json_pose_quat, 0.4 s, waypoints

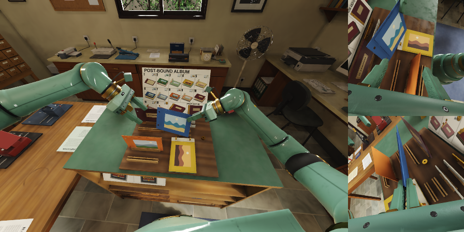R 486 -130 167, 14 80 -58, 83 -41 -37, 4. L 480 83 231, -13 -61 -78, -98 20 1, 69. Base. Head -7 46. Camera 124 -10 570, 69 -8 -72, -12 -99 0
{"right": {"position": [0.486, -0.130, 0.167], "rotation": [0.371, -0.795, -0.397, -0.271], "gripper": 0.004}, "left": {"position": [0.480, 0.083, 0.231], "rotation": [0.257, 0.599, -0.730, 0.207], "gripper": 0.069}, "base": [0.000, 0.000, 0.000], "head": [-0.121, 0.798]}

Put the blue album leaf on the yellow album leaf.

{"right": {"position": [0.449, -0.150, 0.153], "rotation": [0.456, -0.839, -0.196, -0.223], "gripper": 0.000}, "left": {"rotation": [0.257, 0.599, -0.730, 0.208]}, "head": [-0.122, 0.799]}
